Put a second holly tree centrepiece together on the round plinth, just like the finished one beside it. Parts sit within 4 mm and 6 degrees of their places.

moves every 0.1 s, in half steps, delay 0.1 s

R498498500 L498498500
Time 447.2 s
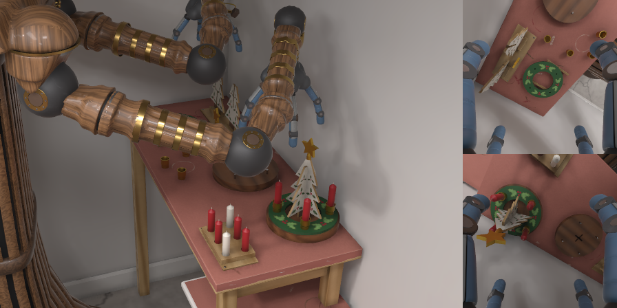C530 R542707656500600500480500598195t500390679i609500679m500609679r391500679e514678564 L487697759500600500520500402196t500610679i610500679m500390679r390500679e488671665

R498492500 L498494500
R498478500e500482504 L496480500e500484502
R496464500e500464502 L496464500e500466502
R496454500e500456502 L496454500e500458502
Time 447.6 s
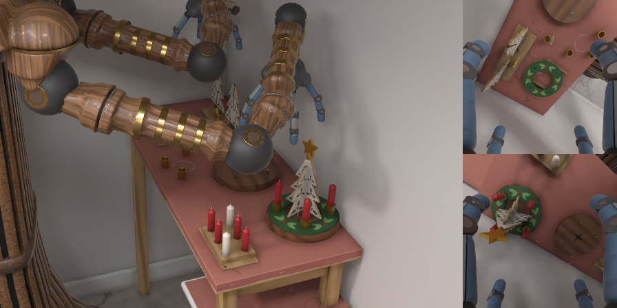C530 R542704656500600500480500598195t500390679i609500679m500609679r391500679e514676565 L487694759500600500520500402196t500610679i610500679m500390679r390500679e488669665

R496454498e500458504 L496454498e500460502
R498460500e500462502 L498460500e500462500
R498476500e498472502 L498476500e498474498
hold
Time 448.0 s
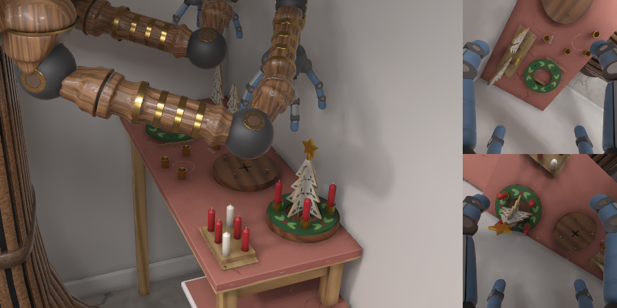C530 R542695656500600500480500598195t500390679i609500679m500609679r391500679e514667565 L487685759500600500520500402196t500610679i610500679m500390679r390500679e488659665

hold
hold
hold
hold
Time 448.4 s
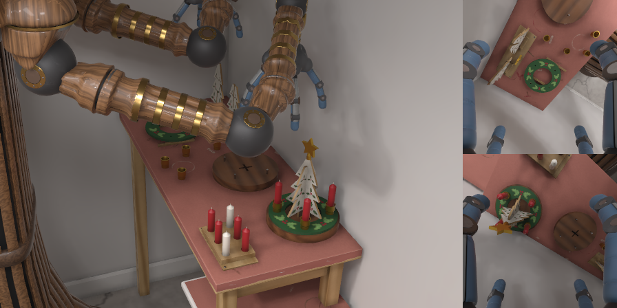C530 R542695656500600500480500598195t500390679i609500679m500609679r391500679e514666565 L487685759500600500520500402196t500610679i610500679m500390679r390500679e488658665

B500500498
B499498491
B497495480
B495493469
B493491459
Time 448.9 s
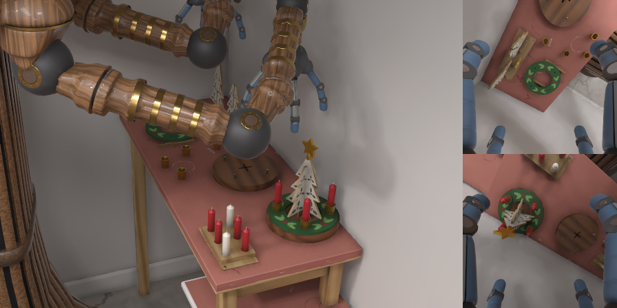C530 R542695650500600499483501599195t500390679i609500679m500609679r391500679e511665559 L490685755500600500517500401196t500610679i610500679m500390679r390500679e489658660

B492489450
B490487442
B489486435
B488485430
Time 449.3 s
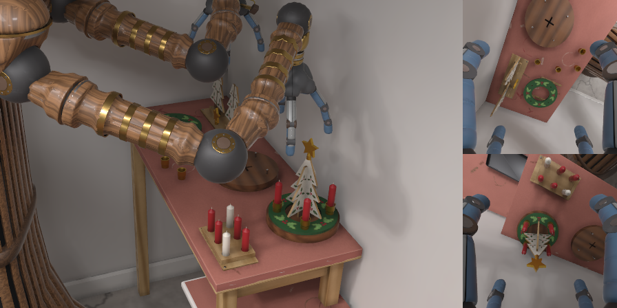C530 R540695619500600500498500600195t500390679i609500679m500609679r391500679e496665534 L505685731500600500502500400196t500610679i610500679m500390679r390500679e489658638

B488485426
B488484423
B487484423
B487484425
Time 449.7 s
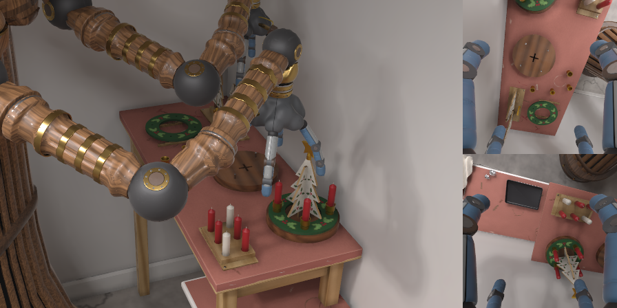C530 R529695574500600500521500598195t500390679i609500679m500609679r391500679e466666502 L519685691500600500479500402196t500610679i610500679m500390679r390500679e483658604

B488484427
B489485431
B490487437
B491488445
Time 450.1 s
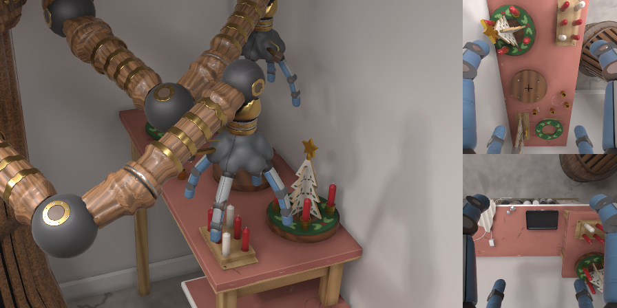C530 R507695533500600500542500591195t500390679i609500679m500609679r391500679e430666477 L524685649500600500458500409196t500610679i610500679m500390679r390500679e469658573

B492490454
B494492463
B496494473
B498497484
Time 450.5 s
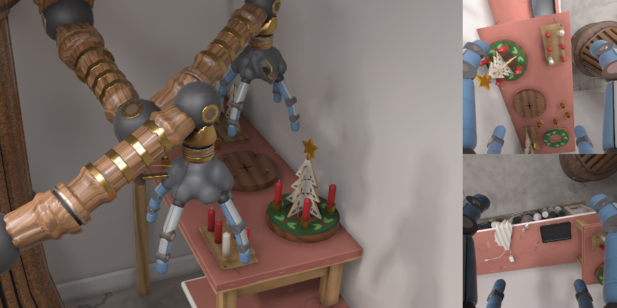C530 R488695509500600501555500583195t500390679i609500679m500609679r391500679e404666465 L522685622500600500445500417196t500610679i610500679m500390679r390500679e457658555

hold
hold
hold
hold
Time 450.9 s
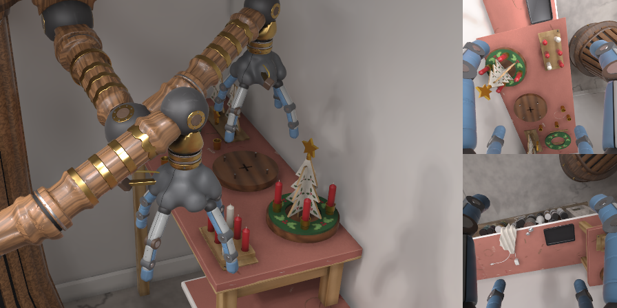C530 R485695506500600500557500582195t500390679i609500679m500609679r391500679e399666464 L522685617500600500443500418196t500610679i610500679m500390679r390500679e454658551

hold
hold
Lt500503499i503500499m500497499r497500499
Lt500511494i511500495m500489495r489500495
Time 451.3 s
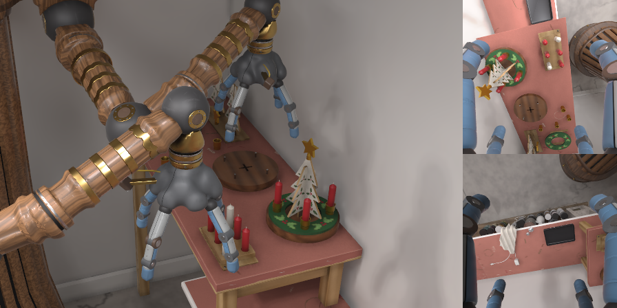C530 R485695506500600500557500582195t500390679i609500679m500609679r391500679e399666464 L522685617500600500443500418196t500610679i610500679m500390679r390500679e454658551

Lt500521487i521500489m500479489r479500489
Lt500522483i524500485m500476485r476500485
Lt500516486i519500487m500481487r481500487
Lt500508492
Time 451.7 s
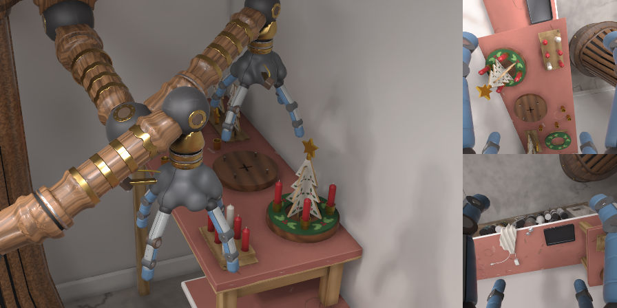C530 R485695506500600500557500582195t500390679i609500679m500609679r391500679e399666464 L522685617500600500443500418196t500629667i628500670m500372670r372500670e454658551

hold
Lt500501499
Lt500496503i499500500m500501500r501500500
L493498513t500493507i492500504m500508504r508500504e500484496
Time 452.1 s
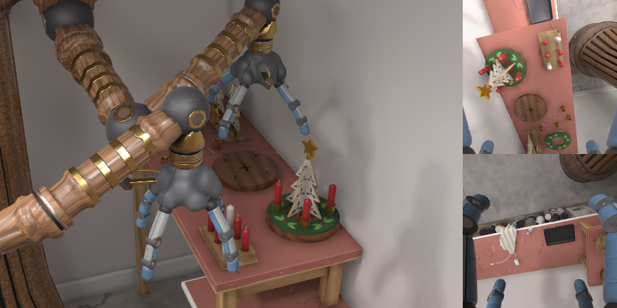C530 R485695506500600500557500582195t500390679i609500679m500609679r391500679e399666464 L522685617500600500443500418196t500637659i638500662m500362662r362500662e454658551

L489496527t500494505i489500506m500511506r511500506e501464494
L480508551t500497503i494500502m500505502r505500502e503444492
L468528576500502500500t500496503i496500502m500504502r504500502e510426497
L462540589t500499501i497500502m500500499r500500499e514416500
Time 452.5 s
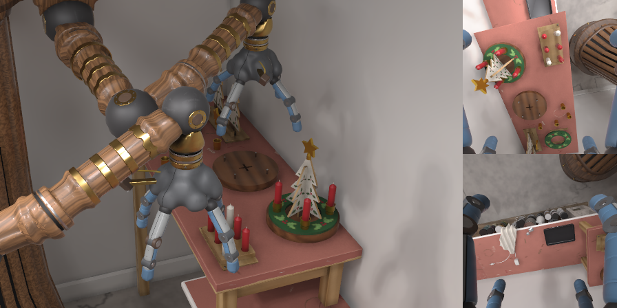C530 R485695506500600500557500582195t500390679i609500679m500609679r391500679e399666464 L519687625500600499442500418196t500630665i629500666m500371666r371500666e455650550

L460544591502502500500t500495503i490500506m500507504r507500504e525446511
L460544589t500498501i498500501m500502501r502500501e536496520
L464544591502502500500t500495503i493500503m500508504r508500504e552522532
L466544590502504500500t500501500i504500498m500499500r499500500e557530538
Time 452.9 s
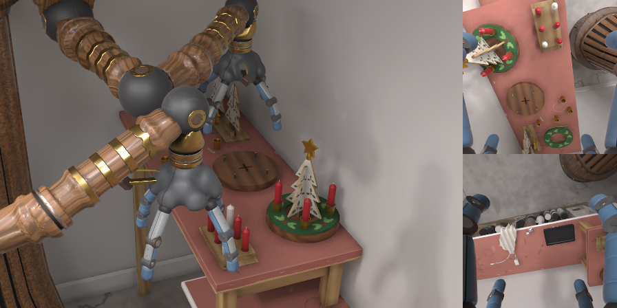C530 R485695506500600500557500582195t500390679i609500679m500609679r391500679e399665464 L510696645500600499441499419196t500626668i623500670m500374668r374500668e462638553

L466544590t500501500e557530542
L462542591502502502500e560526548
L460544591502504500500
L462544591
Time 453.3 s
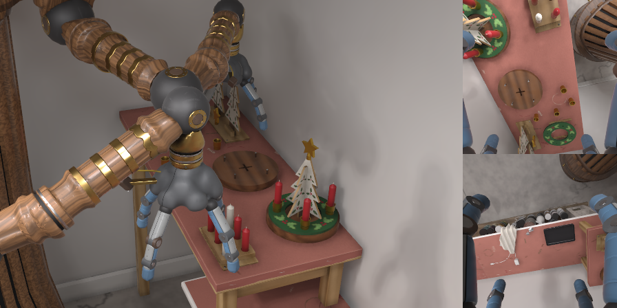C530 R485695506500600500557500582195t500390679i609500679m500609679r391500679e399665464 L503707664500600499438499421196t500626668i626500668m500374668r374500668e476643564

L462542591502502500500
L460544591
L462544589500504500500
L462542589e553530579
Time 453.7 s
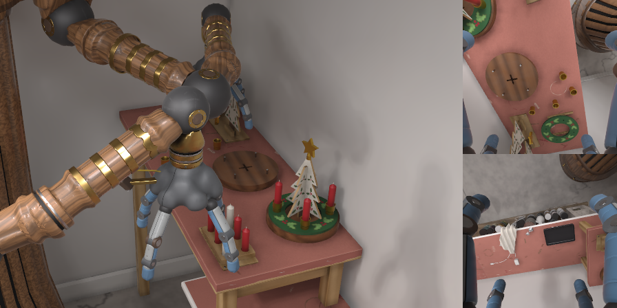C530 R485695506500600500557500582195t500390679i609500679m500609679r391500679e399666464 L494717685500600499437500423196t500626668i626500668m500374668r374500668e491651580

L462542589502502500500
L462542589502504500500
L462542589
L461542587502502500500
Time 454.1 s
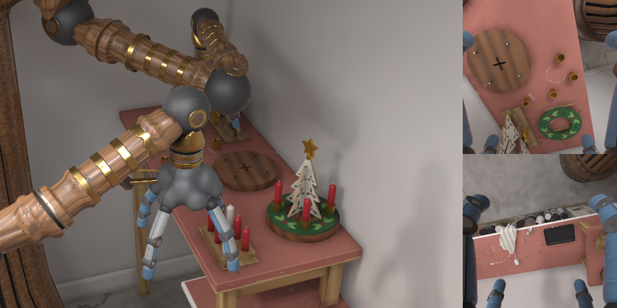C530 R485695506500600500557500582195t500390679i609500679m500609679r391500679e399666464 L487727705500600499434499425196t500626668i626500668m500374668r374500668e503659601

L461542587502504500500e522538588
L462542589e518534591
L462542589502502500500e512534591
L462542589502502500500e506536590
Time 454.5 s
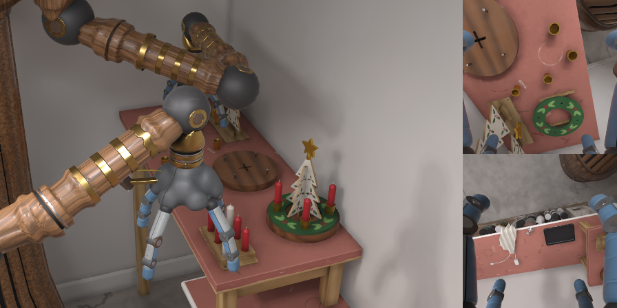C530 R485695506500600500557500582195t500390679i609500679m500609679r391500679e399665464 L478737724500600499432499426196t500626668i626500668m500374668r374500668e509667624

L461542587502504498500e500538591
L461542585e496536587
L461542585502502500500e491532583
L463542587502502500500e487530582
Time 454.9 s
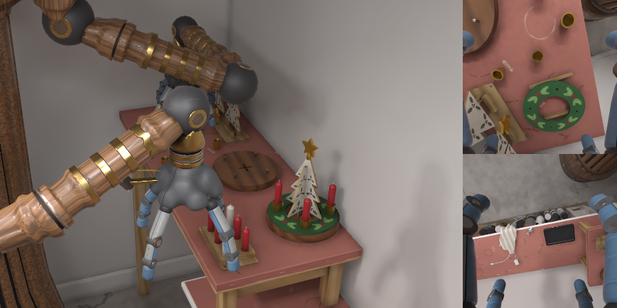C530 R485695506500600500557500582195t500390679i609500679m500609679r391500679e399666463 L470747744500600499431499428196t500626668i626500668m500374668r374500668e509675647

L463544587504502500500e481530583
L465542582504502500500e480526577
L466538576502502498500e478524571
L473532565e478520557
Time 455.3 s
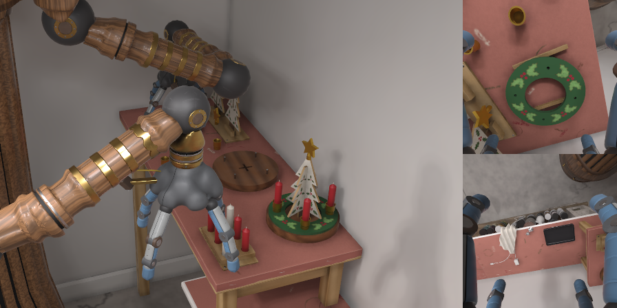C530 R485695506500600500557500582195t500390679i609500679m500609679r391500679e399666463 L462757763500600499429499429196t500626668i626500668m500374668r374500668e505681667

L480530551504502500500e476530537
L487526530e481532512
L495522509e490522497
L500512500e497510490
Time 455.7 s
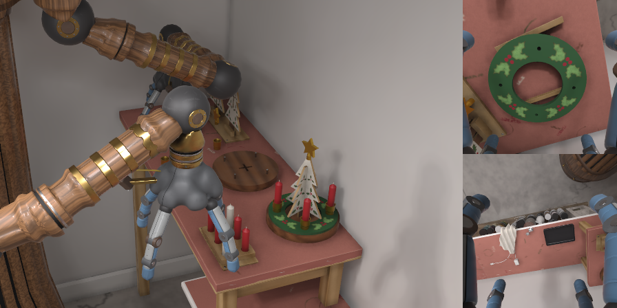C530 R485695506500600500557500582195t500390679i609500679m500609679r391500679e399666463 L458764772500600499428499430196t500626668i626500668m500374668r374500668e500687678

L500504498
hold
hold
hold
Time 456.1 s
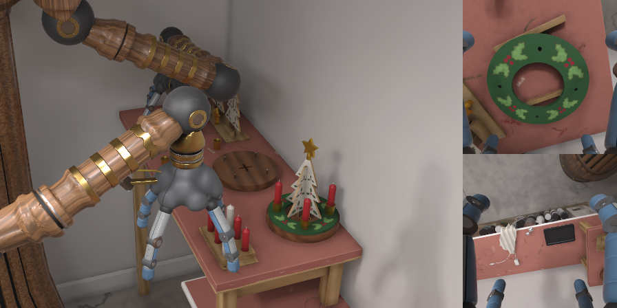C530 R485695506500600500557500582195t500390679i609500679m500609679r391500679e399666463 L459766772500600500428500430196t500626668i626500668m500374668r374500668e499688677

hold
hold
L498496498
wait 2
L498520500
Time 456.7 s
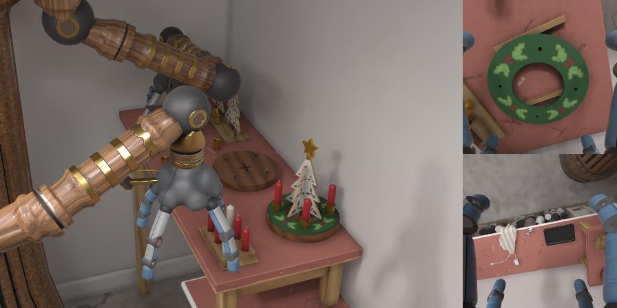C530 R485695506500600500557500582195t500390679i609500679m500609679r391500679e399666463 L459765772500600500428500430196t500626668i626500668m500374668r374500668e499688677

L500542502
L498544502
L498532500500500498500
L498516498
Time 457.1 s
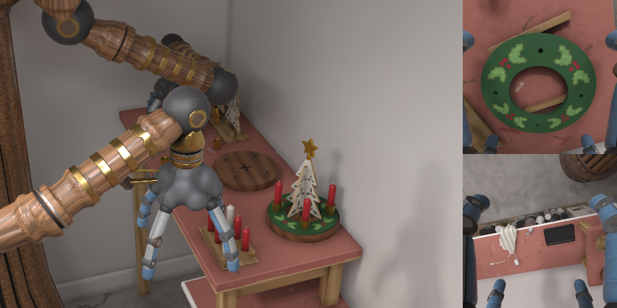C530 R485695506500600500557500582195t500390679i609500679m500609679r391500679e399666463 L459773772500600500428500430196t500626668i626500668m500374668r374500668e497692677

hold
L498498500
hold
Lt500497502i497500502m500503502r503500502
Lt500491506i491500506m500509506r509500506
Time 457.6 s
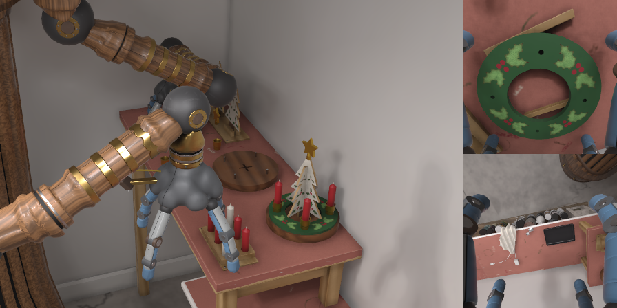C530 R485695506500600500557500582195t500390679i609500679m500609679r391500679e399666463 L459775772501600500428500430196t500626668i626500668m500374668r374500668e497693677

Lt500488508i487500508m500512508r512500508
Lt500489507i488500508m500512508r512500508
Lt500491505i489500506m500512506r512500506
Lt500493503i489500503m500512503r512500503
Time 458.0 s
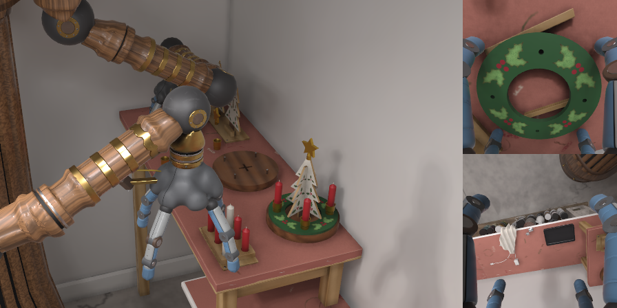C530 R485695506500600500557500582195t500390679i609500679m500609679r391500679e399666463 L459775772501600500428500430196t500614676i614500676m500385676r385500676e497693677

Lt500494502i490500502m500507502r507500502
Lt500494501i494500502m500502501r504500501
Lt500500499i496500502m500503501r502500501
Li487500504m500513503r512500503
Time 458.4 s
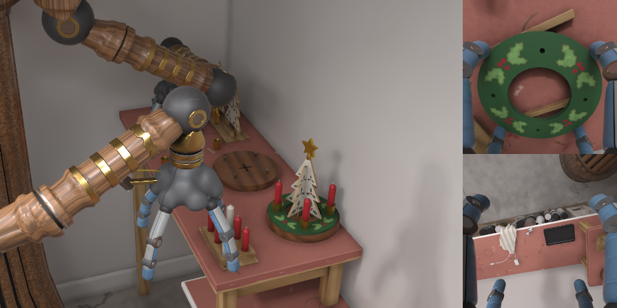C530 R485695506500600500557500582195t500390679i609500679m500609679r391500679e399666463 L459775772501600499428500430195t500607679i609500678m500392679r394500679e497693677

Lt500496502i477500506m500523505r521500505
Lt500489504i471500506m500527505r527499505
L496496498t500488504i472499506m500523505r525498505
L496480498m499522504e509488495
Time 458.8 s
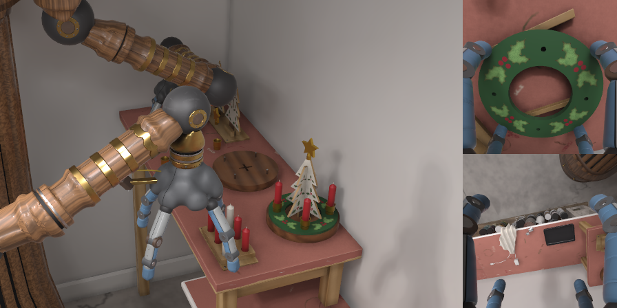C530 R485695506500600500557500582195t500390679i609500679m500609679r391500679e399666463 L459775772501600499428500430192t500609678i607501679m500397680r396502679e497693678

L500458496
L510444479500502502500t500488503i474499505
L519444458500506500500m500522504
L530458430500510500500e524484425
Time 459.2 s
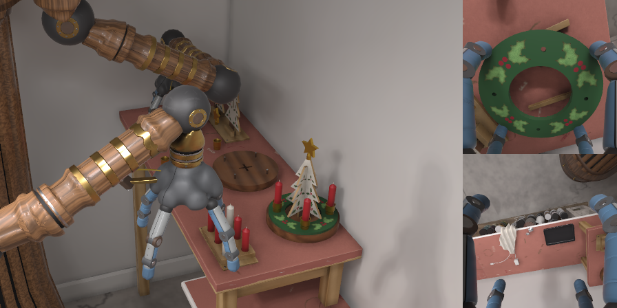C530 R485695506500600500557500582195t500390679i609500679m500609679r391500679e399666463 L461766769500600500428500431192t500608679i607501679m500397680r396501679e499689675

L538474411500512500500e521490401
L546486404498512500500e516492392
L548490404498514500500e510490392
L550492408498516500500e504490391
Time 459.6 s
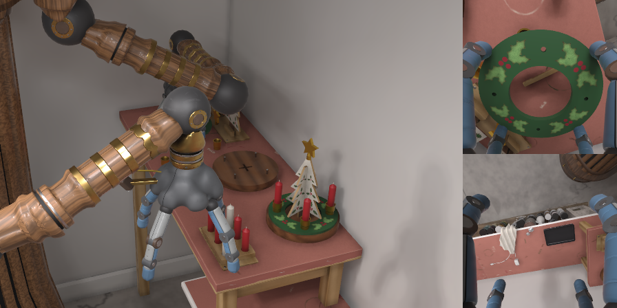C530 R485695506500600500557500582195t500390679i609500679m500609679r391500679e399666463 L470761750501600500422501438192t500608678i607501679m500397680r396501679e504687655

L554494411498516500500e498490394
L561494415498516500500e494486396
L567492418498516500500e491480402
L574492423498514500500e488478411
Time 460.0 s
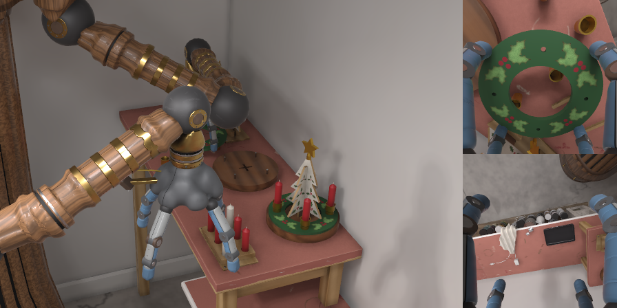C530 R485695506500600500557500582195t500390679i609500679m500609679r391500679e399666464 L484759730500600501415501448192t500608678i607501679m500397680r396501679e504685632

L579492429498514500500e485480419
L583490432498514500500e486478429
L586490438498514500500e487478439
L582490444500512498500e488480449
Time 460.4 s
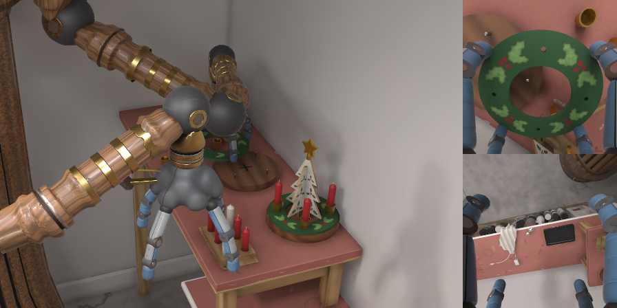C530 R485695506500600500557500582195t500390679i609500679m500609679r391500679e399665464 L502758715500600500409500458192t500608678i607501679m500397680r396501679e501680613

L577490447500510498500e489480455
L563494455498508498500e490484465
L550498464498506498500e493488477
L526510481500504498500e494498487
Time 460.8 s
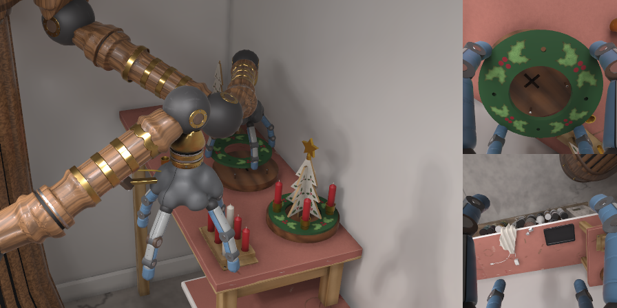C530 R485695506500600500557500582195t500390679i609500679m500609679r391500679e399665464 L519757704500600499407500464192t500608678i607501679m500397680r396501679e498676604

L506520495
L496514500t500487503i474500505
hold
hold
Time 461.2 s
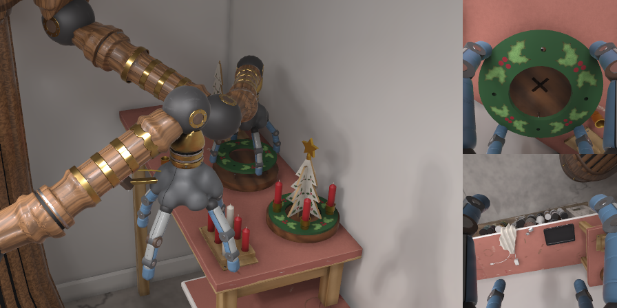C530 R485695506500600500557500582195t500390679i609500679m500609679r391500679e399666464 L521760702500600499406500465192t500608678i607501679m500397680r396501679e498677603

hold
hold
L498498500i475500505m499521504
L498502502
L498506502
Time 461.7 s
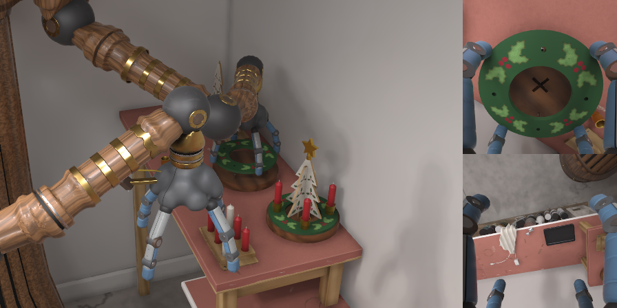C530 R485695506500600500557500582195t500390679i609500679m500609679r391500679e399666464 L521760702501600499406500465192t500608678i607501679m500397680r396501679e498677603

L498508502
L500508502500498500500
L500508502
L498508502
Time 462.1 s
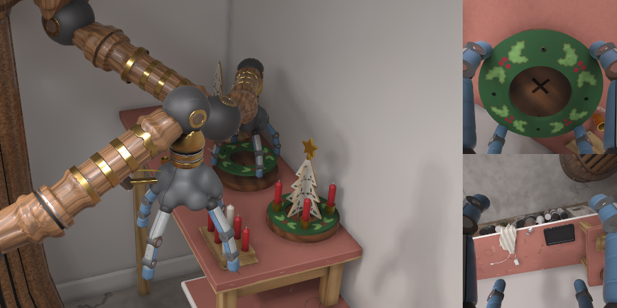C530 R485695506500600500557500582195t500390679i609500679m500609679r391500679e399666464 L522763703500600499407500464192t500608678i607501679m500397680r396501679e498678604

L498508502498500500500
L498506502
L498508502
L498508500
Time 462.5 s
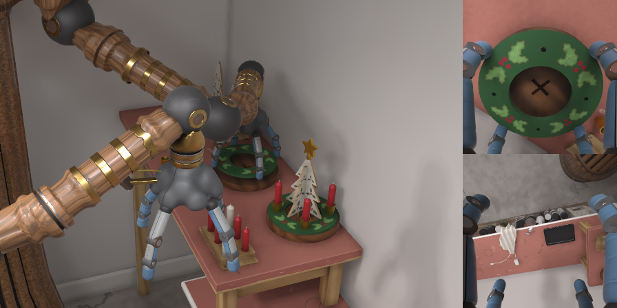C530 R485695506500600500557500582195t500390679i609500679m500609679r391500679e399666464 L522765704500600498407499464192t500608678i607501679m500397680r396501679e498679605

L498508500
L496508500
L496508500t500486504i476500505m499520504
L496508500
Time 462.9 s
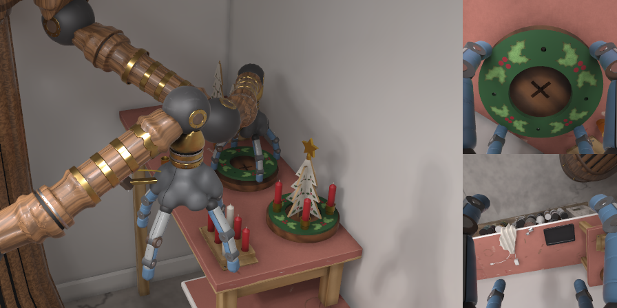C530 R485695506500600500557500582195t500390679i609500679m500609679r391500679e399666464 L522768704500600498407499464192t500608678i607501679m500397680r396501679e497680606

L498508498
L498508498
L498508498
L498508500
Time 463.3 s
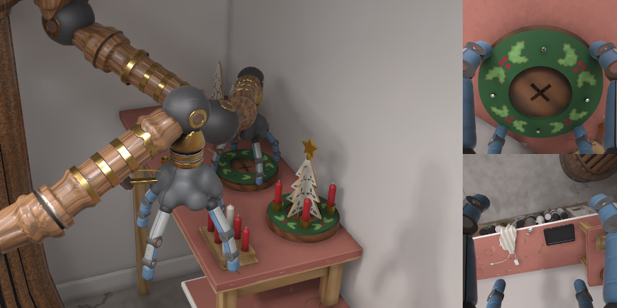C530 R485695506500600500557500582195t500390679i609500679m500609679r391500679e399666464 L522770704500600499407499464192t500608679i607501679m500397680r396501679e497682606

hold
L498496500
L498496500498500500500i475501505r525499505
hold
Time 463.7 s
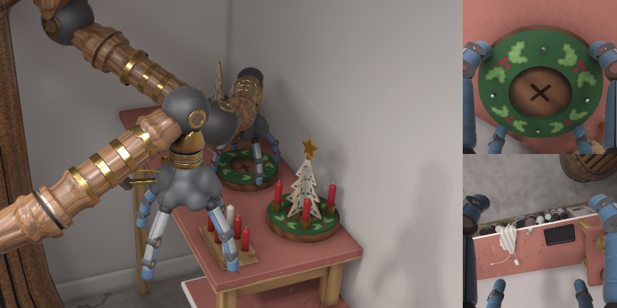C530 R485695506500600500557500582195t500390679i609500679m500609679r391500679e399666464 L522770704500600499407500464192t500608679i607501679m500397680r396501679e496682605

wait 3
Lt500491503i485500504m499512503r515500504
L498500498t500499501i498500501m500502501r502500501
Lt500501500i501500500m500499500r499500500
Lt500501500i501500500m500499500r499500500
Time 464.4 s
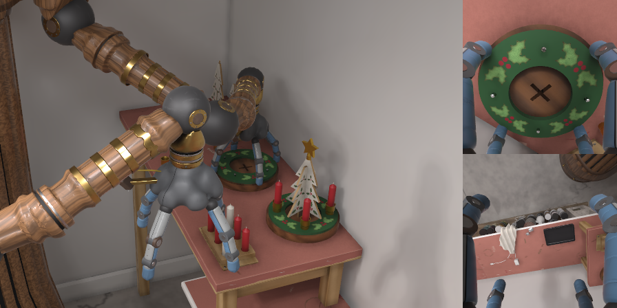C530 R485695506500600500557500582195t500390679i609500679m500609679r391500679e399666464 L522770704500600499407500464193t500609679i607501679m500396680r395501679e496682605

Lt500502500i502500500m500498500r498500500
L498498500t500502500i502500500m500498501
Lt500506497i507500497m500491497r492499497
Lt500509494i510499495m500487494r486499493
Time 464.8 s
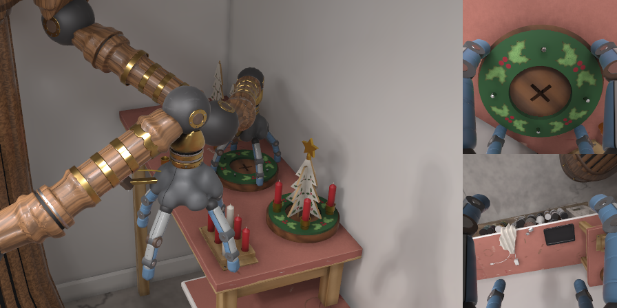C530 R485695506500600500557500582195t500390679i609500679m500609679r391500679e399666464 L522770704500600499407500464196t500611678i610501678m500393679r392501679e496682605

Lt500508495m500489494r489499494
Lt500504497i505499497
Lr499499499
hold
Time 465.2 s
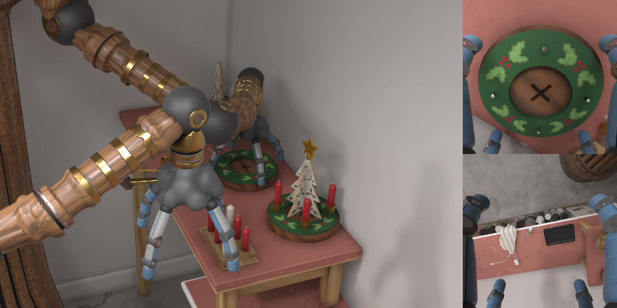C530 R485695506500600500557500582195t500390679i609500679m500609679r391500679e399666464 L522770704500600499407500464196t500620673i619501674m500381674r380501673e497682606

hold
hold
L496492498
L496476498
L498466498
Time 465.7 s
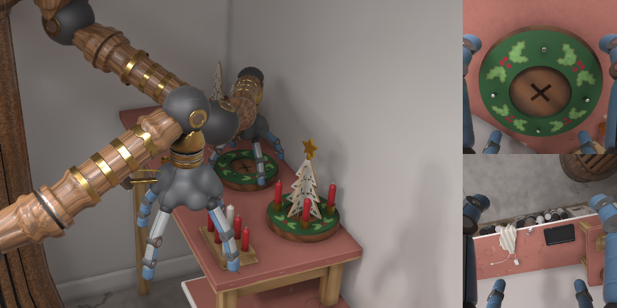C530 R485695506500600500557500582195t500390679i609500679m500609679r391500679e399666464 L522769704500600499407500464196t500620673i619500673m500381673r380500673e497682605

L498468498
L496478500
L496488500
hold
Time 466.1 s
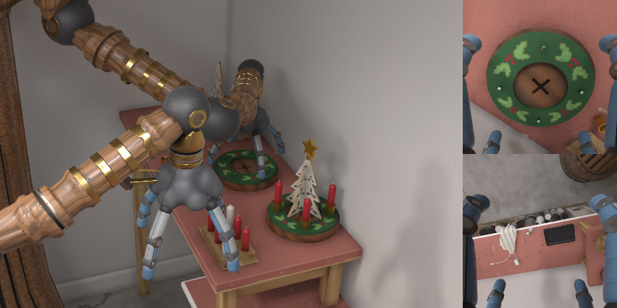C530 R485695506500600500557500582195t500390679i609500679m500609679r391500679e399666464 L522764703500600499407500464196t500620673i619500673m500381673r380500673e497680604

L498498500
hold
L498488500t500494504i495500503m500505503r504500503
L498464500t500488507i489500506m500511506r509500506e506482495
